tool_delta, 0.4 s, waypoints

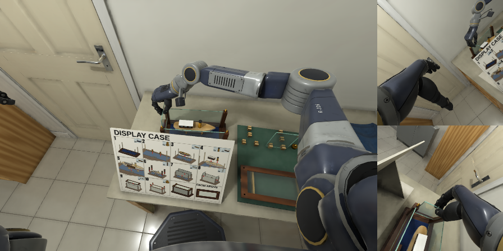R -106 542 428, -7 100 -2, -98 -7 17, 0, tips 14 39 124, 23 52 126, 6 54 125, -10 42 57, -22 41 51. L -453 308 213, 8 98 19, -36 21 -91, 96, tips 15 12 123, 21 -106 124, 4 -106 125, -13 -107 122, -28 -104 102. Base. Head -9 56. Camera 1540, 0 83 55, 100 0 0

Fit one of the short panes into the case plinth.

R499497546500500500500t501511497i499494498m499494497r500500500l500500500 L500500500 B500500500
